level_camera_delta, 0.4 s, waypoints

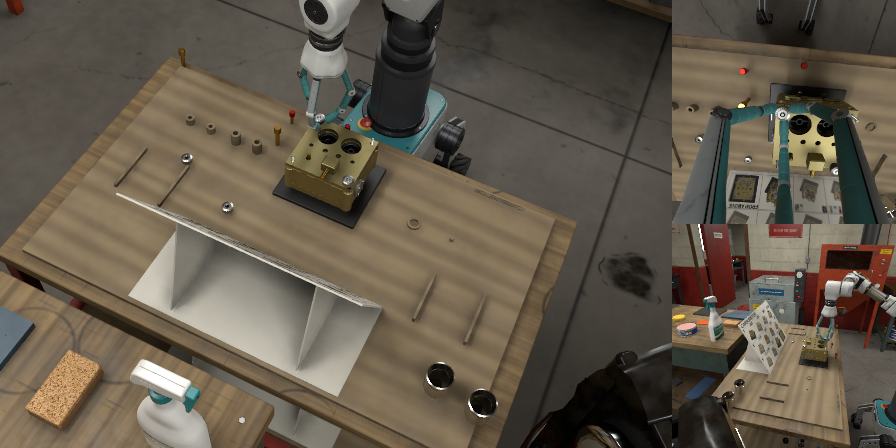R 42 1125 1010, 0 100 0, 64 0 -77, 19, tips 0 -18 200, 13 8 200, -13 8 200. Base. Camera 1250, 5 83 56, 100 -7 0

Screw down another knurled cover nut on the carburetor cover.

R501501500500500500481t500517494i483490494m517490494 B499500500
